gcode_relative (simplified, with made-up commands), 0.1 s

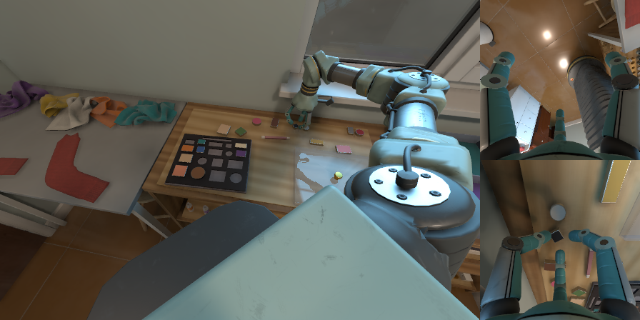R 441 -574 48, 0 0 -100, -29 96 0, 33, tips 0 -25 146, 22 12 146, -21 13 146. L 425 510 343, -1 0 -100, 70 -71 0, 142, tips 0 82 147, 71 -41 147, -71 -41 147. Base. Head -34 54. Camera 85 -41 599, 48 -32 -81, -56 -83 0

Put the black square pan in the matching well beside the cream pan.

T1 G91 G1 X-0.1 Y-0.4 Z-4.4 A0.0 B0.0 C0.0 S34.7
